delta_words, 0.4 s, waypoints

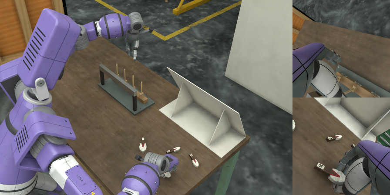R 103 1139 793, 2 100 1, 62 -2 79, 22, tips 15 29 123, 23 66 125, 6 66 125, -10 42 56. L -57 966 1410, -6 92 -38, 20 -37 -91, 96, tips 15 12 123, 24 -105 124, 6 -106 125, -10 -41 66. Base. Camera 1173, 1 67 75, 100 -2 0

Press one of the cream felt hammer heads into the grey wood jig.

R left 2 up 24 away 1 tipaway 0 close 15t502518495i499491498m500492497r500500500 L right 0t500500500i500500500m500500500r500501500 B500500500
